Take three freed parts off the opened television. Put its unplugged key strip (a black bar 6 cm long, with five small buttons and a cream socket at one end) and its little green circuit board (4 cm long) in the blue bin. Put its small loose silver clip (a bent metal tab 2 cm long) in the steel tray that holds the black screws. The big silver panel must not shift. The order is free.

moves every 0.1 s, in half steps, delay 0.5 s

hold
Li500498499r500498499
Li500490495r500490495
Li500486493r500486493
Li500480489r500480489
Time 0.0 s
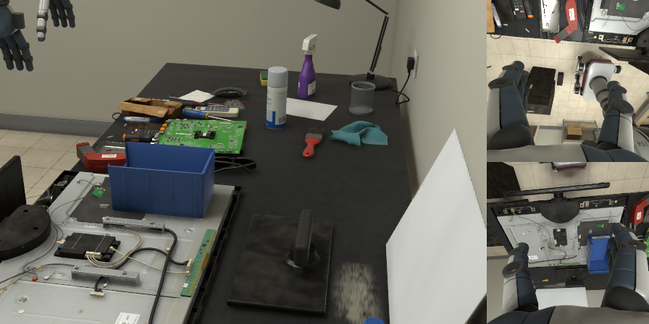C526 R374617599500600500515500599126t500425645i523574647m500574647r477574647e305545563 L374619701499600500485500401126t500576645i523426647m500426647r477426647e308541663

Li500485491r500485491
Li500487491r500487491
Li500491493r500491493
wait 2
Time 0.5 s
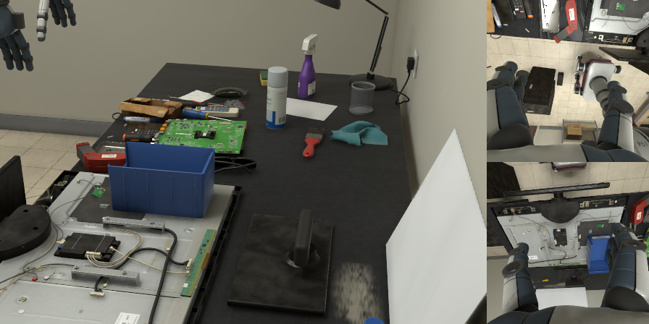C526 R374617599500600500515500599126t500425645i523574647m500574647r477574647e305545563 L374619701499600500485500401126t500576645i523412640m500426647r477412640e308541663

L502502499
L510510493498502497500
L523524480492506493500
L536538468487510490500
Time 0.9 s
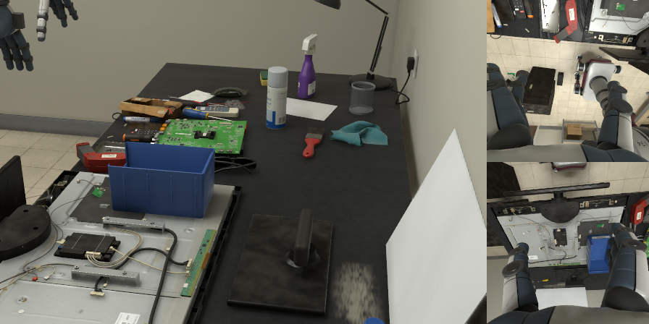C526 R374617599500600500515500599126t500425645i523574647m500574647r477574647e305545563 L374619701499600500485500401126t500576645i523398630m500426647r477398630e308541663

L549550455483512485500
L556560439477512480500
L562566422473510475500
L565566410471508472500e528502556
L563564398467502470500
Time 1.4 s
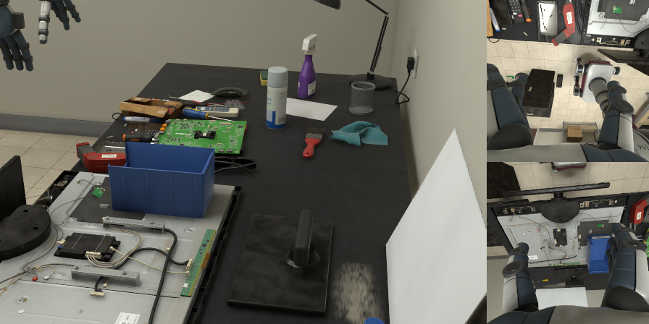C526 R374617599500600500515500599126t500425645i523574647m500574647r477574647e305545563 L378622698502600497481497402126t500576645i523398630m500426647r477398630e310541665

L558558395467496470500
L550548394468490472500
L538538398471482475500
L523530409473474481500
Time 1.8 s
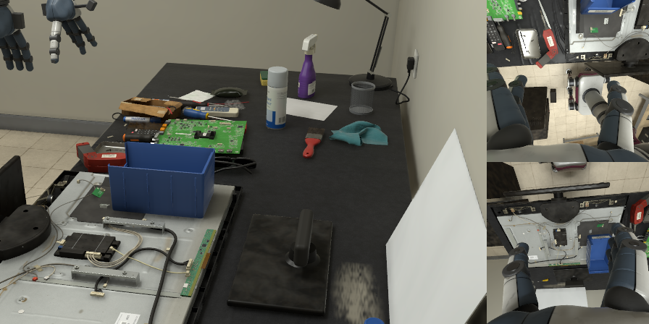C526 R374617599500600500515500599126t500425645i523574647m500574647r477574647e305545563 L390635684516597480472485405126t500576645i523398630m500426647r477398630e316541674

L507522424479468489500
L496516442482462499500
L488510461483454511500e528544589
L485506484481444522500e527550588
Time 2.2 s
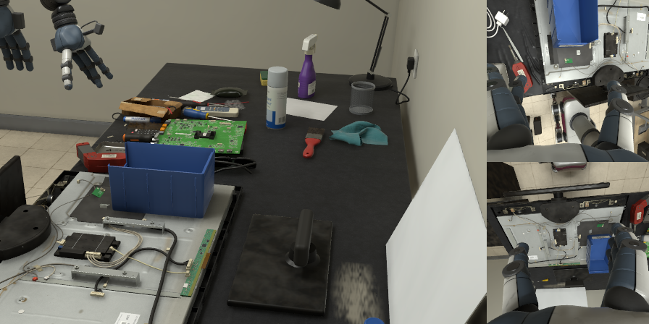C526 R374617599500600500515500599126t500425645i523574647m500574647r477574647e305545563 L403647661535584460471469409126t500576645i523398630m500426647r477398630e324545688

L484504505480432533500e526554583
L485500524476420541500e523556576
L482500536475414547500e518556569
L479498544475410552500e514558565
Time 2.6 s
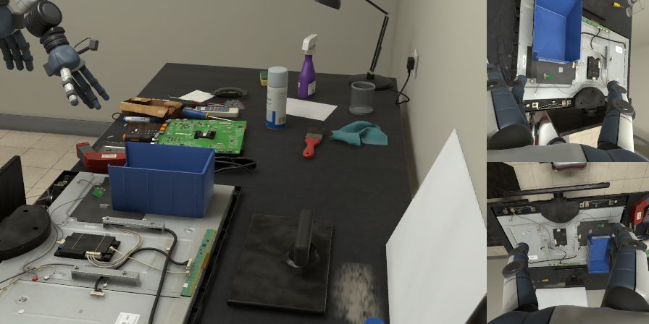C526 R374617599500600500515500599126t500425645i523574647m500574647r477574647e305545563 L404651646550576459493457410126t500576645i523398630m500426647r477398630e330552706

L475496549476408554500e509554558
L469496552479412551500e506552551
L467494548484420548500e503548546
L467492543487430545500e501542537
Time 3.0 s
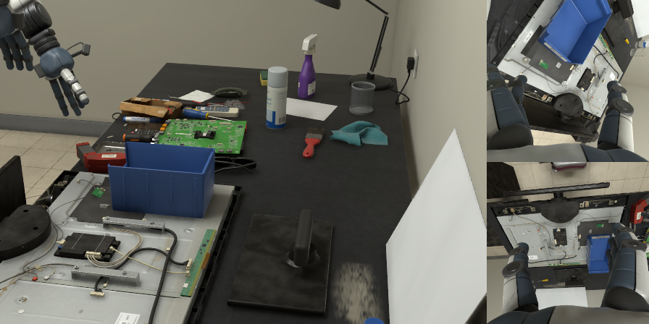C526 R374617599500600500515500599126t500425645i523574647m500574647r477574647e305545563 L401652648547584473550449430126t500576645i523398630m500426647r477398630e335564722

L471490535490442540500e500536530
L474490528494454532500e500528523
L479492521497468522500e499520516
L487494515499480516500e500512507
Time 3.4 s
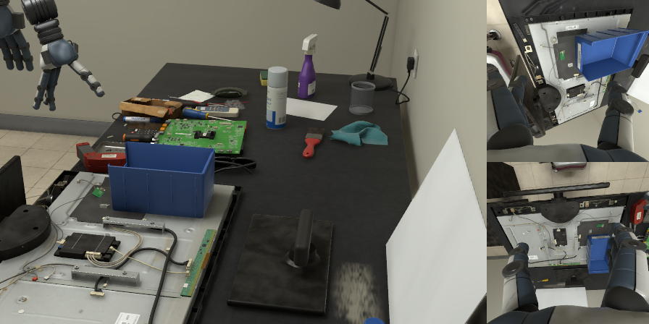C526 R374617599500600500515500599126t500425645i523574647m500574647r477574647e305545563 L394651659527595482595471487126t500576645i523398630m500426647r477398630e336575734

L495498506499490508500
L501500502500496503500
L500500500
hold
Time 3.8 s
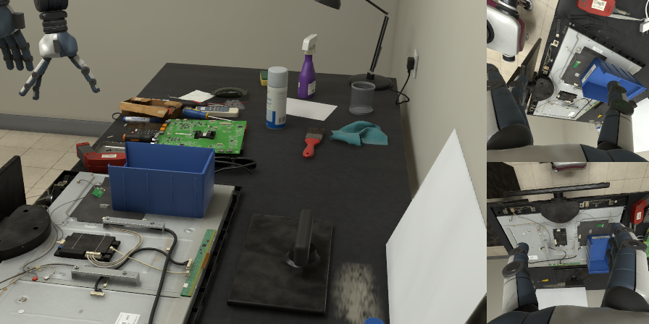C526 R374616599500600500515500599126t500425645i523574647m500574647r477574647e305545563 L387649666508598482596498528126t500576645i523398630m500426647r477398630e336581740

hold
R500500500 L502502499
R500498500e499504498 L502508499e502502499
Re498510497 L501518502e503508498
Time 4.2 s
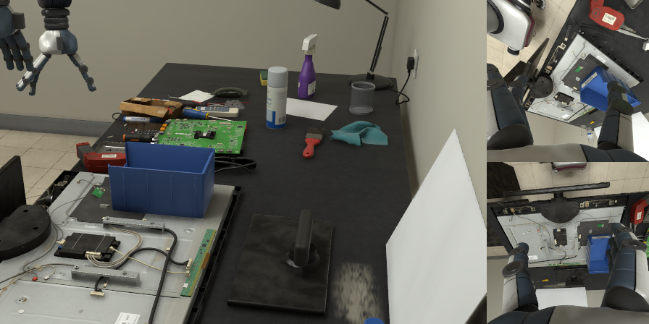C526 R375617599500600500515500599126t500425645i523574647m500574647r477574647e305545563 L386648667504598482594503534126t500576645i523398630m500426647r477398630e336582740

R500498500e498518497 L501526502501500502500e504516499
Re496522495 L502532499e507524500
R500496500e496526495 L502536499e507530502
R497496500e497528492 L500538500e508534504
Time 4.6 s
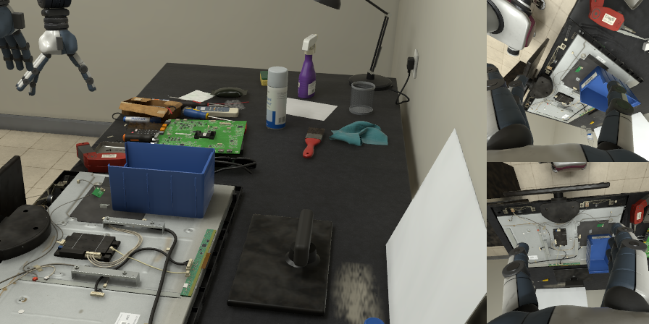C526 R374616599500600500515500599126t500425645i523574647m500574647r477574647e305545563 L386649667504598482594503534126t500576645i523398630m500426647r477398630e336582740

Re504534482 L500540500498500501500e509536505
Re521542461 L500540500e509538505
R502500499e534548446 L500536500e510536507
R502502499e537548449 L500530500e509532505
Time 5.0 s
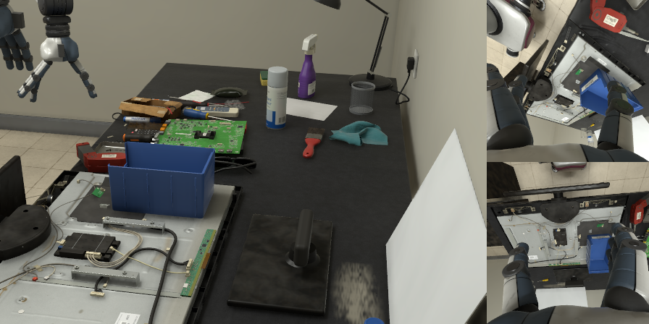C526 R374616599500600500515500599126t500425645i523574647m500574647r477574647e305550562 L386655667503598483594503534126t500576645i523398630m500426647r477398630e337587740

Re534544462 L500524500e506526505
R501502502e526534472 L498518501e504518502
Re519522483 L498510501502500499500e501508502
L497502500e497498500
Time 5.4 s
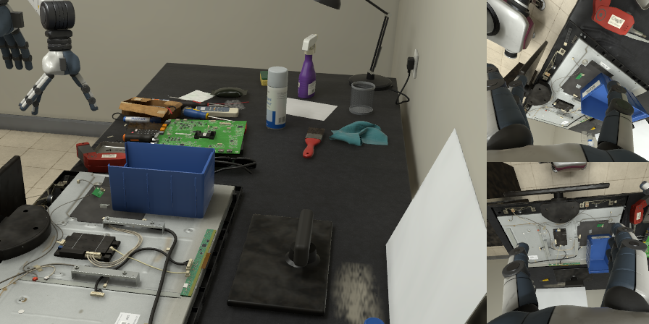C526 R374616599500600500515500599126t500425645i523574647m500574647r477574647e308558555 L386664667502598482594504534126t500576645i523398630m500426647r477398630e339595742

Le497496500
L500500500500500500500
hold
hold
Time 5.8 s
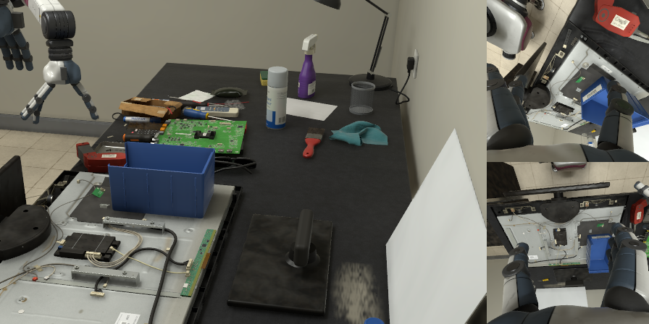C526 R375616599500600500515500599126t500425645i523574647m500574647r477574647e314565548 L386668667503598482594504534126t500576645i523398630m500426647r477398630e340599743

L500524500t500496500m500504500e511518504
L500548500t500488500m500512500e519534508
L500568500t500488500m500512500
R500502500 L500580500t500490499m500511499
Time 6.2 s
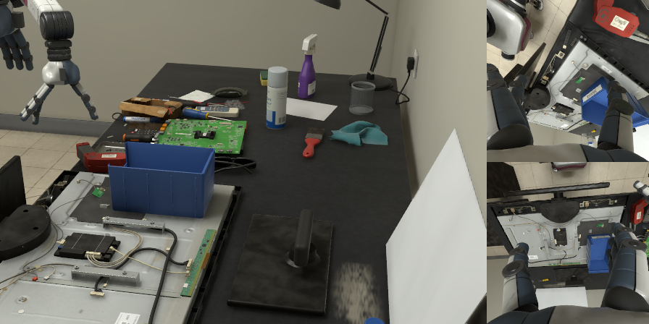C526 R375616599500600500515500599126t500425645i523574647m500574647r477574647e314566548 L386668667504598482594503534126t500576645i523398630m500426647r477398630e339599742

L499588498t500492499m500511499
L497592500t500494500m500511500
L498586501t500494500m500513500
L500574500t500494500m500513500
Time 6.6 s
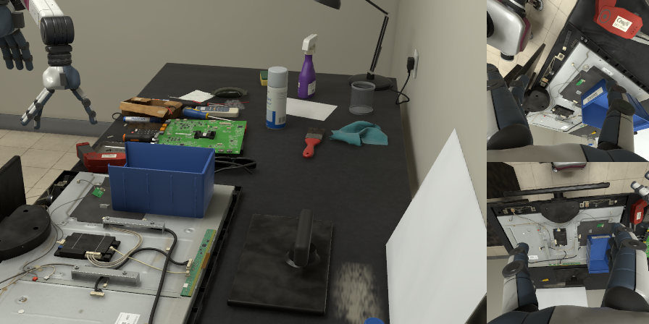C526 R374616599500600500515500599126t500425645i523574647m500574647r477574647e314566548 L386675667503598482594503534116t500568646i523398630m500434647r477398630e342604743

L500558500t500492500m500512500
L501544502t500491499m500512500
L501524502t500491499m500512500
Lt500491500m500512500
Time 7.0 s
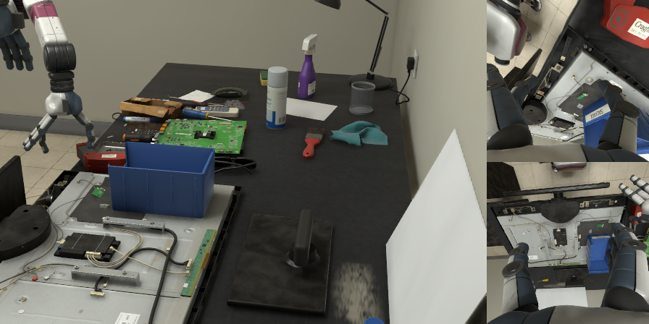C526 R374617599500600500515500599126t500425645i523574647m500574647r477574647e314566548 L386694667503598483594503534094t500559645i523398630m500448646r477398630e348609742

Lt500491500m500512500
Lt500490500m500510500
Lt500489500m500505500
Lt500488500m500503500
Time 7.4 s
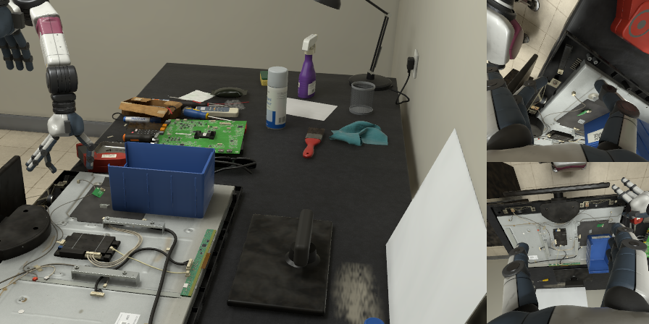C526 R374616599500600500515500599126t500425645i523574647m500574647r477574647e314566548 L386705667503598483594503534071t500551645i523398630m500463646r477398630e351612740

Lt500488500
Lt500488500
Lt500497500m500506499
Lt500491497i500502501m500517494r500502501
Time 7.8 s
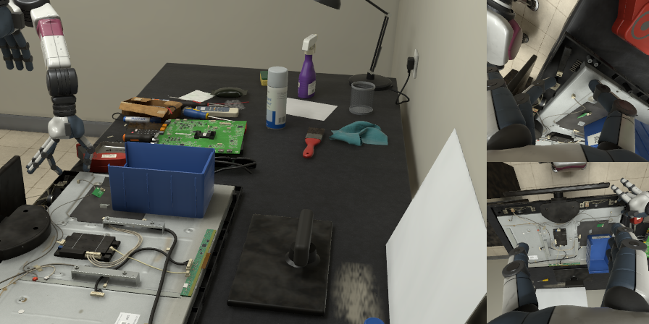C526 R374617599500600500515500599126t500425645i523574647m500574647r477574647e314566548 L386705667504598482594503534048t500541645i523398630m500476646r477398630e351612740

Lt500498500i500499499m500502500r500499499
L493500498t500490498i500501500m500508498r500501500
L485502497500498500500t500499501i500497497m500490503r500497497
L479502496i500496496m500492502r500496496
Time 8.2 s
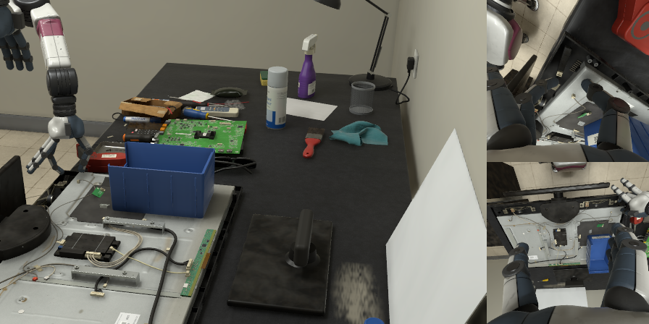C526 R374617599500600500515500599126t500425645i523574647m500574647r477574647e314566548 L386705667504598482594503534033t500528645i523398630m500478646r477398630e351612740

L479502496500498500500i500498498r500498498
L488502497
hold
Li500494495r500497498
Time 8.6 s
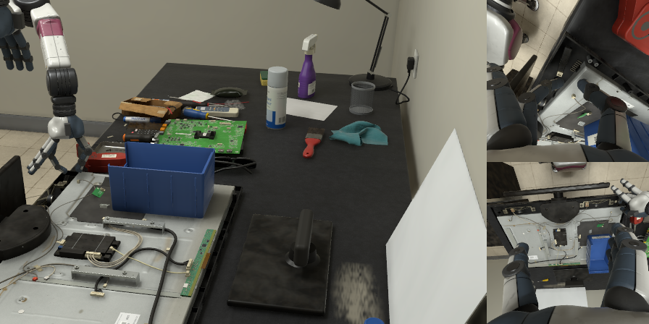C526 R374617599500600500515500599126t500425645i523574647m500574647r477574647e314566548 L385705667504598482594503534018t500522644i523402633m500487644r477402633e351612741

hold
Li500493494r500496497
Li500497497r500496496
L499500498500498500500t500496500m500504500
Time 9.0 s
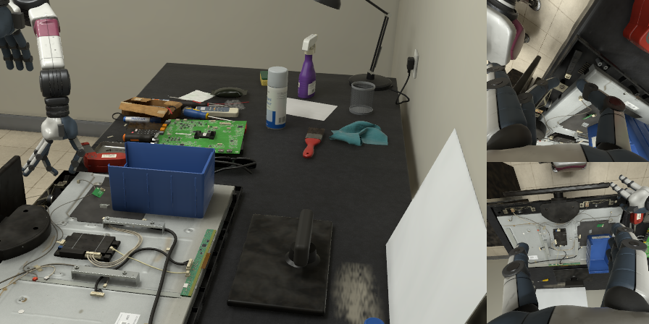C526 R374617599500600500515500599126t500425645i523574647m500574647r477574647e314566548 L382706666504598482593503536027t500523645i523403634m500478646r477403634e350612741

L501508492500488500500m500505500
L503516485500480500500t500496500m500505500
L503516488500484500500m500504499
L501514494t500492497i500504504m500513495r500498498
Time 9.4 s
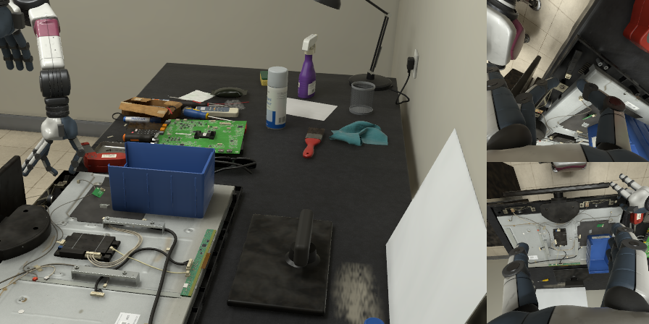C526 R374617599500600500515500599126t500425645i523574647m500574647r477574647e314566548 L382706666504598482593503536028t500523645i523397629m500478647r477400632e350612741

L500512497t500498500i500500501m500503499r500496496
L500512500t500494498i500504503m500508497r500497498
L500510500t500502502i500499499m500494503r500494495
L500510500t500502501i500497497r500496496
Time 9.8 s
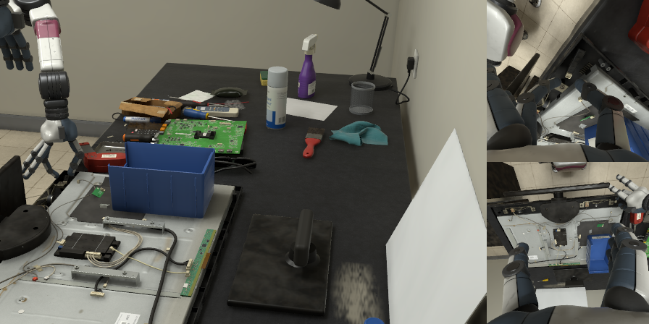C526 R374617599500600500515500599126t500425645i523574647m500574647r477574647e314566548 L382708664505598483590503544019t500520645i523397629m500483647r477402633e353611738

Li500496496r500497497
Li500496496m500495502
Li500497498
Li500498498m500499500
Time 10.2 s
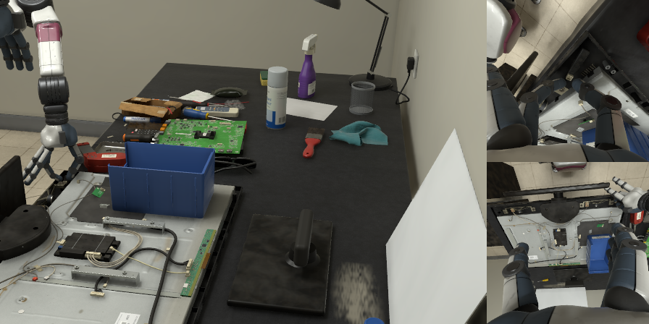C526 R374617599500600500515500599126t500425645i523574647m500574647r477574647e314566548 L382711664506598483589503545007t500515643i523401632m500491644r477401633e354612737

L501502502t500497500i500497497m500506499
L500506503t500496500
L501510504m500506500
Lt500496500m500505500
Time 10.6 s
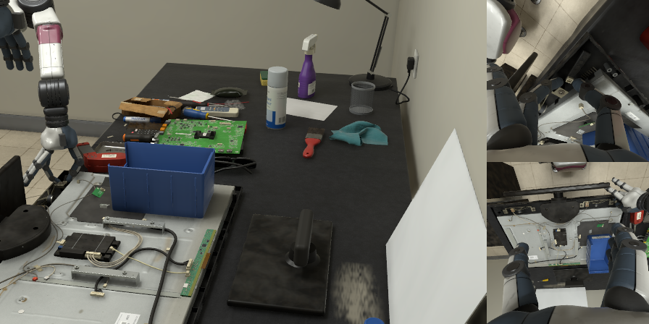C526 R374617599500600500515500599126t500425645i523574647m500574647r477574647e314566548 L382712664506598483589503545016t500517644i523401632m500484647r477398629e354612737

Lt500499499i500501501m500504498r500501501
Lt500496498i500505504m500509495r500505504
Lt500494497i500506505m500513494r500506505
Li500506505r500506505
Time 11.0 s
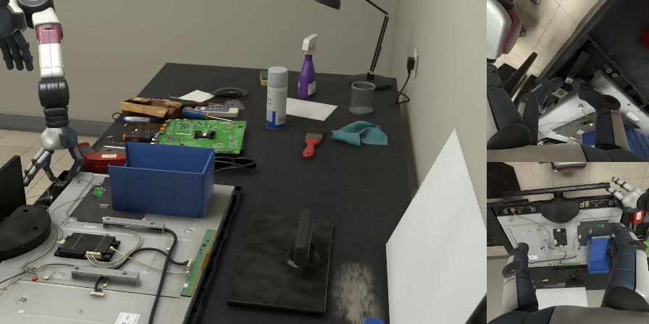C526 R374617599500600500515500599126t500425645i523574647m500574647r477574647e314566548 L382712664506598483589503545010t500515645i523398629m500487647r477398629e354613737

Lt500494498i500506505r500506505
Li500506505r500506505
L498498501496500498500i500507505r500507505
L498494501492502496500i500507504m500511496r500507504
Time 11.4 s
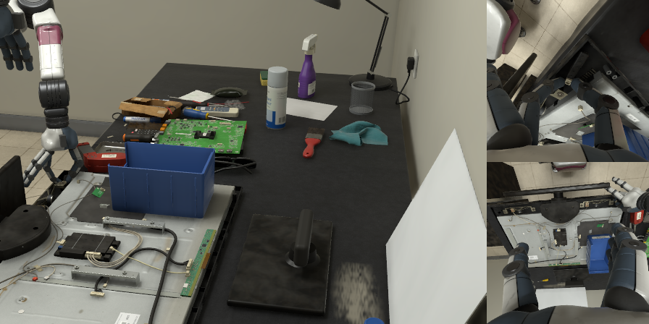C526 R374617599500600500515500599126t500425645i523574647m500574647r477574647e314566548 L382713664506598483589503545007t500513644i523400631m500489646r477400631e354613737

L498490501488504494500i500506504r500506504
L498488501485504494500t500496498i500506503m500506498r500506504
L498488501484504492500t500498499m500501499
L500488500481506492500t500499501i500501500m500500501r500500499
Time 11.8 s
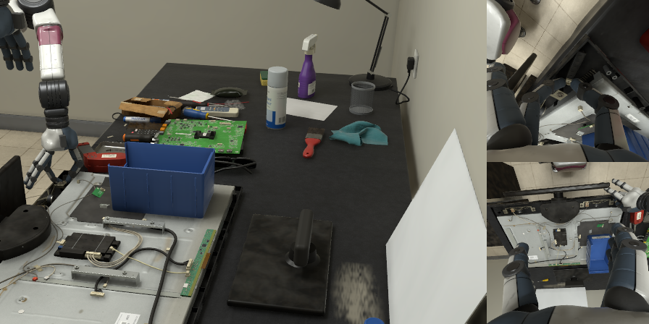C526 R374617599500600500515500599126t500425645i523574647m500574647r477574647e314566548 L382713664506598483589503545006t500513644i523407637m500490646r477407637e354613738

L500486500481506492500t500499500i500499500m500501500r500496497
L500500500500500500500t500499502i500481487m500500503r500481486
Lt500498501m500501502
Lt500497501
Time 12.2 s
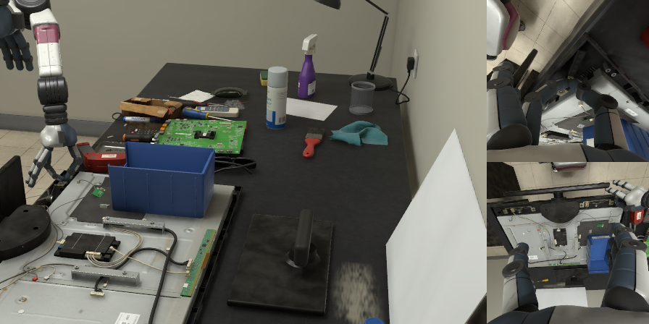C526 R374617599500600500515500599126t500425645i523574647m500574647r477574647e314566548 L382710664510596473590503543000t500511643i523415642m500495644r477414642e348616745

Lt500495500m500502500
Lt500498499m500504498r500499499
Lt500495498i500501501m500509497r500502502
L500502500507496502500t500498498m500506497
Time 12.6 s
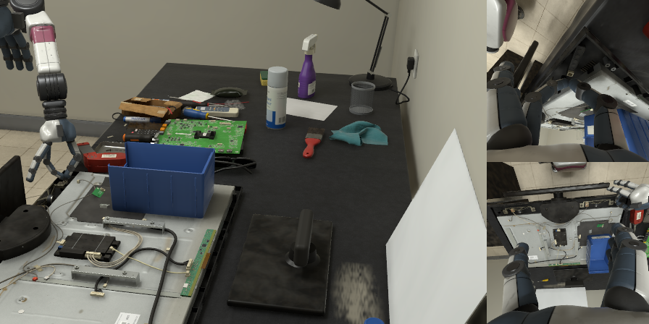C526 R374616599500600500515500599126t500425645i523574647m500574647r477574647e314566548 L382709664512594468591503541000t500511644i523406636m500494646r477405635e346617747

L500502500515488506500t500503499i500501500m500498499r500501500
L502500499517484509500t500508500i500499499m500490500r500499499
L503500498519486511500t500508500i500498498m500489500r500498498
L502500499513490507500i500496496r500496496
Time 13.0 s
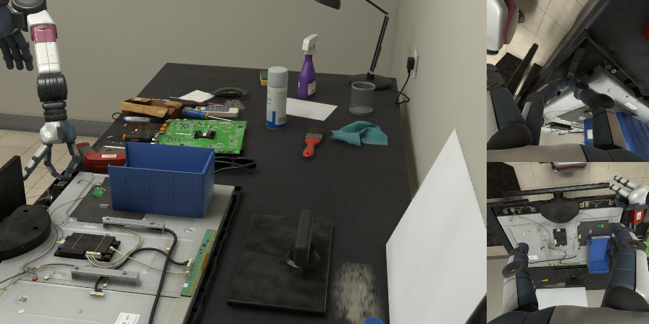C526 R374616599500600500515500599126t500425645i523574647m500574647r477574647e314566548 L382709664511594468591503541000t500509645i523398630m500494647r477398629e346617747

L502500499507496502500
hold
Li500497498r500497498
hold
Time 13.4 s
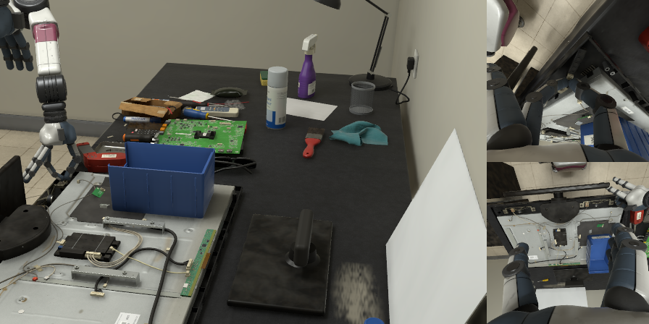C526 R374617599500600500515500599126t500425645i523574647m500574647r477574647e314566548 L382710664509597478587503549005t500513645i523401632m500490646r477400632e352612740

Li500497497
Li500499499
L499504498500498500500
L499508498500496500500
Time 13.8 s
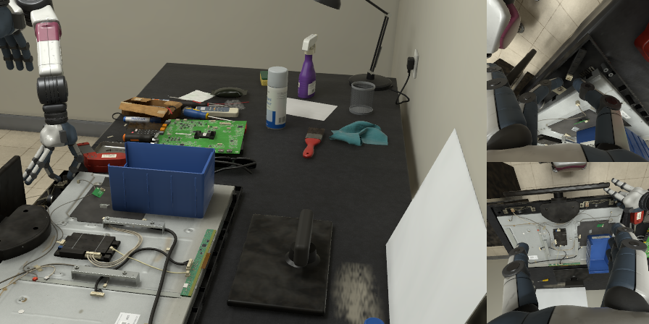C526 R374617599500600500515500599126t500425645i523574647m500574647r477574647e314566548 L382710664507598484586502551016t500518645i523400632m500484646r477400632e353611738

L499510498
L500510500
L502508499
L502504499
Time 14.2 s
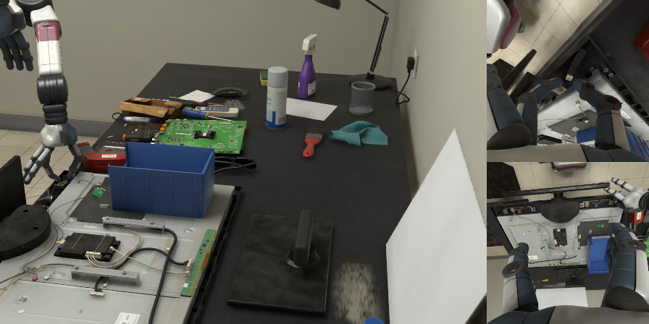C526 R374617599500600500515500599126t500425645i523574647m500574647r477574647e314566548 L382710664507598483586502551016t500518645i523398629m500484646r477398629e353611737

hold
hold
L500506500t500496500m500504500
L500510500
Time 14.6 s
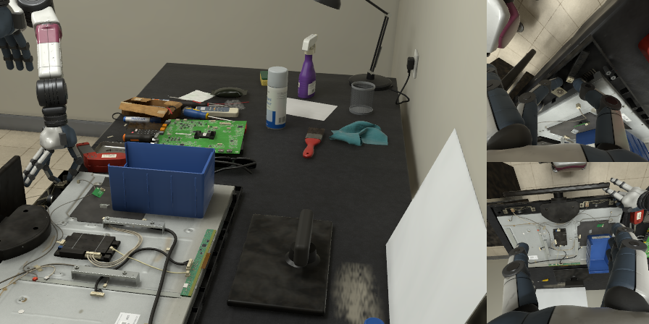C526 R374617599500600500515500599126t500425645i523574647m500574647r477574647e314566548 L382712664508598484585502553016t500518645i523398629m500484646r477398629e354612737

Lt500496500m500504500
Lt500501500m500501500
Lt500498499i500502501m500506498r500502502
L500504500t500496499i500505504m500508497r500506505
Lt500495499i500506505m500508497
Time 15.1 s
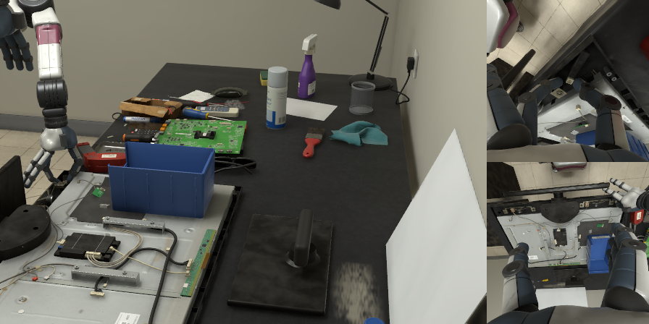C526 R374617599500600500515500599126t500425645i523574647m500574647r477574647e314566548 L382713664508598484585502553013t500516645i523398629m500486646r477398629e355612736

Li500505504r500506505
L500502500i500506504r500506505
L500498500497502500500i500507505
L498492501493504498500r500502501
L500488503490506493500i500504503m500508497r500499499
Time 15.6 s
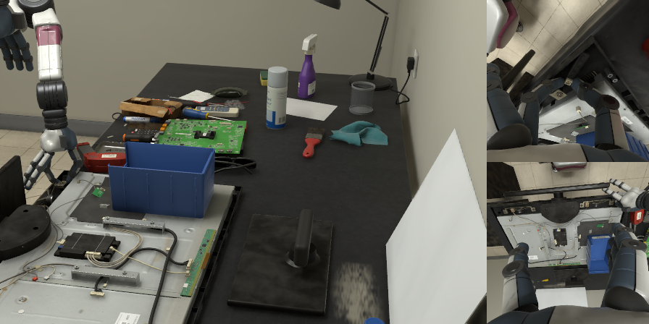C526 R374617599500600500515500599126t500425645i523574647m500574647r477574647e314566548 L382713664508598484585502553009t500514644i523402633m500487646r477402633e355612736

L500486503485508491500i500505503m500506498r500499499
L500486503483508491500t500497499i500503502m500505499
L500486503483510491500m500504499
L500486500483510491500
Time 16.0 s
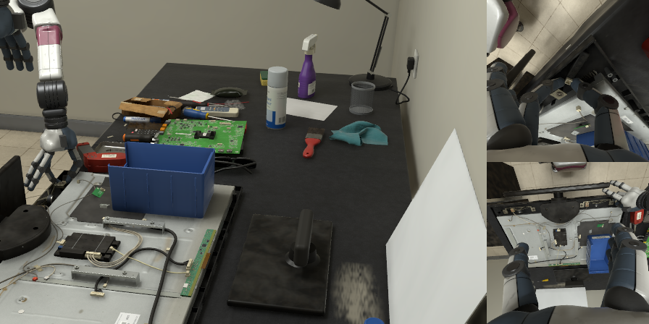C526 R375617599500600500515500599126t500425645i523574647m500574647r477574647e314566548 L382712664508598481586503552008t500514645i523409638m500488646r477407637e353613738

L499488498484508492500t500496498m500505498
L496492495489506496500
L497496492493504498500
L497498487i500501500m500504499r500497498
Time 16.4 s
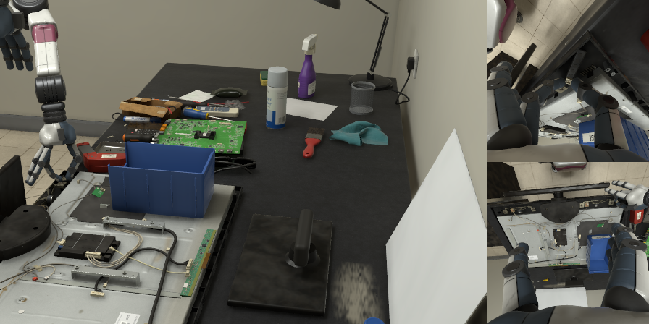C526 R374617599500600500515500599126t500425645i523574647m500574647r477574647e314566548 L382709664513594469589502546008t500514645i523413640m500489646r477409639e346616747

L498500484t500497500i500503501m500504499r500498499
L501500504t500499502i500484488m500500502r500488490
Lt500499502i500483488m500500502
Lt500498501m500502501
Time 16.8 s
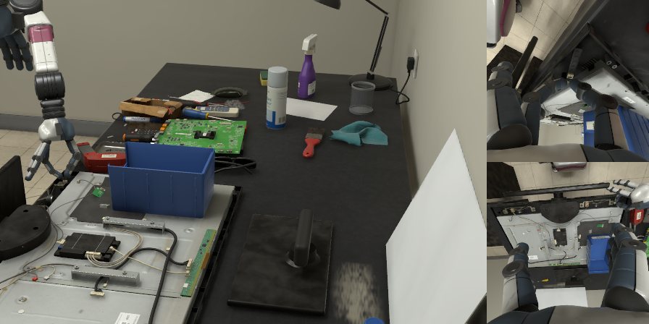C526 R374617599500600500515500599126t500425645i523574647m500574647r477574647e314566548 L382707663515591461591502541000t500511643i523413640m500493645r477409639e342620751

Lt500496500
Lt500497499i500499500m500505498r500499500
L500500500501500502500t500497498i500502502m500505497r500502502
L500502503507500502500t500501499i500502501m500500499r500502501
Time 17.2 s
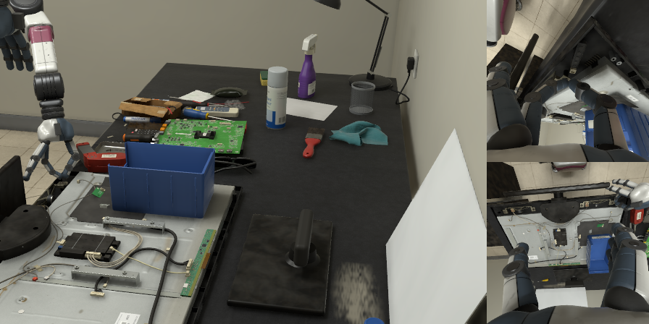C526 R374617599500600500515500599126t500425645i523574647m500574647r477574647e314566548 L382707663515590460591502541000t500510645i523402633m500493646r477401633e342620751

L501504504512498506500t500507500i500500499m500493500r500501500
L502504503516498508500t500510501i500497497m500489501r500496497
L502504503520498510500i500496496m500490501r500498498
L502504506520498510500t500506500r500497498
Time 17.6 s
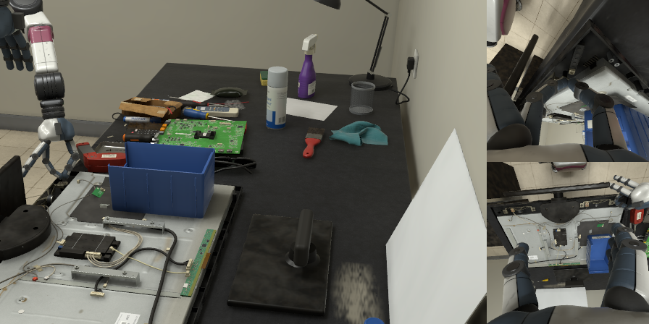C526 R374617599500600500515500599126t500425645i523574647m500574647r477574647e314566548 L382707663515591460591503541000t500509645i523398630m500494646r477398629e342619751

L502504506519498508500r500496496
L501502504516500508500r500496496
L501502502510500507500
Li500496496
